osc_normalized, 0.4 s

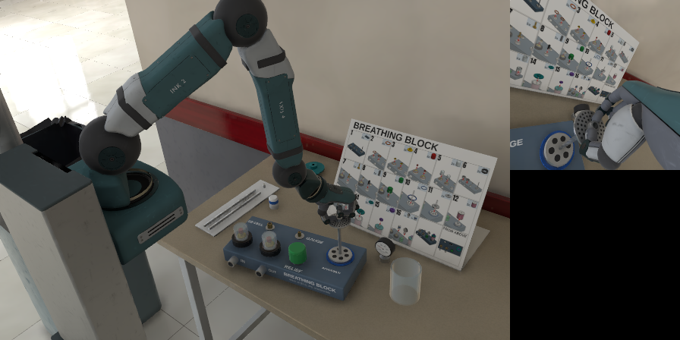R 474 -234 169, 7 2 -100, 81 -59 5, 5, tips 18 32 106, 19 58 108, 6 44 65. Base. Camera -354 -816 996, 58 61 -54, 66 -74 -12

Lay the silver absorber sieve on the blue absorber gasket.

[0.002, 0.001, -0.060, 0.000, 0.000, 0.000, 0.95, 0.003, -0.008, 0.002, -0.004, 0.009, 0.005, 0.000, 0.000, 0.000, 0.000, 0.000, 0.000]
